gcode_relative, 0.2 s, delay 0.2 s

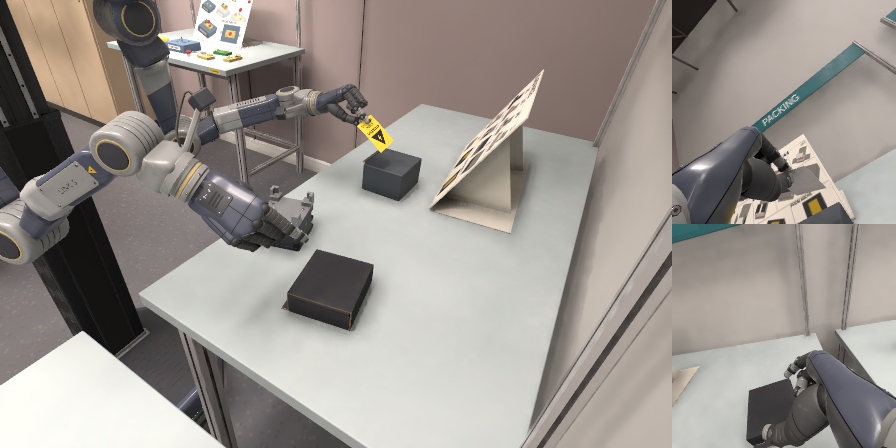R 608 28 174, 25 69 -68, 94 -35 -2, 49, tips 15 3 125, 15 90 125, 6 43 74, -10 40 66, -21 39 60. L 523 469 179, 89 -2 -46, -46 -1 -89, 0, tips 14 -40 124, 17 -50 125, 6 -44 63, -10 -41 57, -22 -41 51. Base. Camera 914 -360 527, -40 71 -58, 86 50 3

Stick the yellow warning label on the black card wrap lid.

T1 G91 G1 X37.5 Y-12.9 Z-17.5 A-0.8 B-2.5 C1.6 S48.4
T2 G91 G1 X13.3 Y-46.2 Z0.4 A-0.8 B-0.4 C1.8 S0.6
T2 M100 (thumb) 0.9 -1.0 -0.8
T2 M100 (middle) 0.0 -1.0 -0.8
T2 M100 (ring) -0.1 -1.1 -1.0
T2 M100 (little) -0.4 -1.0 -0.8
